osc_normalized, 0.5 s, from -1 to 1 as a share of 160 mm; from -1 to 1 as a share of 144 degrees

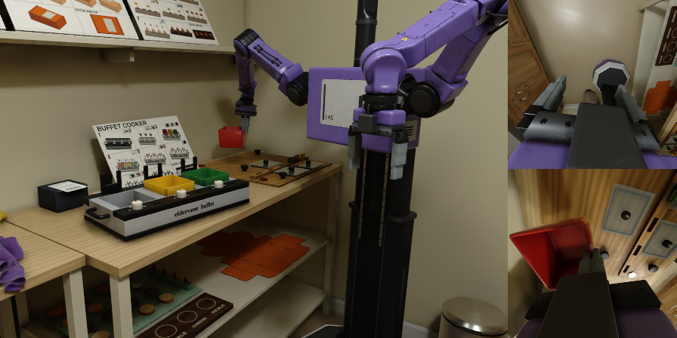R -24 -716 182, 4 -5 -100, -65 76 -6, 5. L 439 341 270, 0 0 -100, 0 -100 0, 94. Base. Camera 1164 846 472, -61 -76 -24, -78 62 1

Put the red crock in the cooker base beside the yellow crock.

[-0.009, 0.000, 0.000, 0.000, 0.000, 0.000, 1.00, 0.003, -0.007, -0.001, 0.000, 0.000, 0.000, -1.00, 0.000, 0.000, 0.065]
